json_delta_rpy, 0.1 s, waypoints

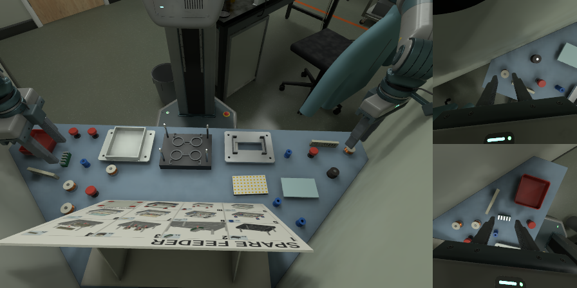R 602 -317 61, 0 0 -100, -99 -12 0, 58. L 545 544 62, 8 4 -100, 50 -87 0, 41. Base. Camera 921 121 578, -56 1 -83, -1 100 2

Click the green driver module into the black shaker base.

{"right": {"position": {"x": 1.1, "y": 0.7, "z": -22.8}, "rotation": {"roll": -0.3, "pitch": 0.0, "yaw": 0.2}}, "left": {"position": {"x": 0.0, "y": 0.1, "z": 0.0}}, "base": {"forward": 0.5, "left": 0.4, "turn_left": 0.0}}
